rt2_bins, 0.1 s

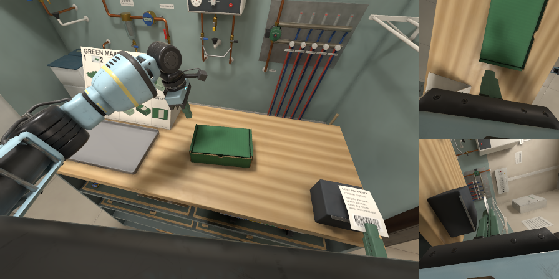R 264 -346 982, 98 -13 12, -12 1 99, 0. L 587 129 1013, 6 -21 -98, -100 2 -7, 0. Base. Head 6 49. Camera 124 8 1415, 66 7 -75, 10 -100 0

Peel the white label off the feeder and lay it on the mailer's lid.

0 143 142 129 128 128 128 255 128 128 128 128 128 128 254 128 128 128 128 128
